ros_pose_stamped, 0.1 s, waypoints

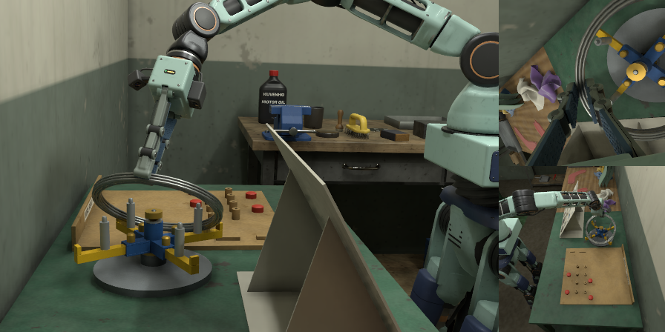R 692 229 1045, 27 54 -79, -17 -79 -59, 14. Base. Camera 640 1147 1249, -11 -97 -21, -99 11 4
pose: {position: {x: 0.6920, y: 0.2292, z: 1.0454}, orientation: {x: -0.939, y: 0.123, z: -0.105, w: 0.303}}
gripper: {position: 0.0145}
base: {forward: 0.0000, left: 0.0000, turn_left: 0.000}

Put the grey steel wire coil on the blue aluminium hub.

pose: {position: {x: 0.6930, y: 0.2344, z: 1.0410}, orientation: {x: -0.946, y: 0.122, z: -0.103, w: 0.282}}
gripper: {position: 0.0000}
base: {forward: -0.0001, left: -0.0001, turn_left: 0.000}
